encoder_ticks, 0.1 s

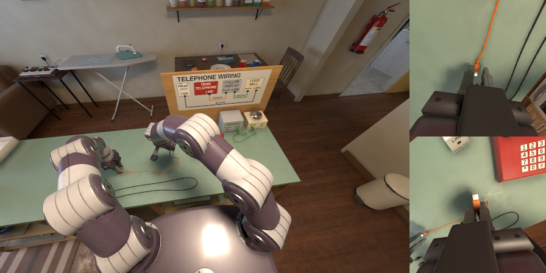R joints -43 35 20 75 -26 43 80, 476 113 166, 32 -10 -94, -32 -95 0, 14. L joints 32 34 52 49 0 45 -122, 457 433 51, 0 0 -100, -100 0 0, 22. Torso joints 710. Base. Camera 19 -8 782, 64 -9 -76, -14 -99 0
1555,2449,2276,2900,1756,2536,2955,14,2408,2430,2643,2605,2050,2563,659,22,710,0,0,2048

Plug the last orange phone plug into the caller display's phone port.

1555,2449,2275,2900,1756,2537,2954,0,2435,2491,2617,2566,2044,2565,664,22,710,0,0,2048
